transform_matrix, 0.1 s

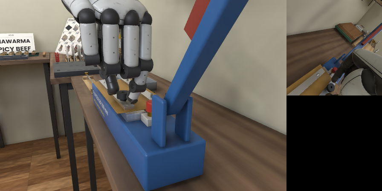R 515 -165 104, 1 1 -100, 32 -95 0, 18, tips 21 39 176, 22 95 178, 9 62 105, -14 57 94, -30 56 84. Base. Camera 411 -507 205, 37 88 -31, 92 -39 0
matrix: 0.947 0.320 0.012 0.515 0.320 -0.947 0.007 -0.165 0.013 -0.003 -1.000 0.104; gripper: 0.018; thumb: 0.021 0.039 0.176; index: 0.022 0.095 0.178; middle: 0.009 0.062 0.105; ring: -0.014 0.057 0.094; little: -0.030 0.056 0.084
base: 0.000 0.000 0.000

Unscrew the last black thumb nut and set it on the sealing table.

matrix: 1.000 -0.028 -0.002 0.516 -0.028 -1.000 -0.001 -0.165 -0.002 0.001 -1.000 0.103; thumb: 0.022 0.039 0.176; index: 0.022 0.094 0.178; middle: 0.008 0.062 0.105
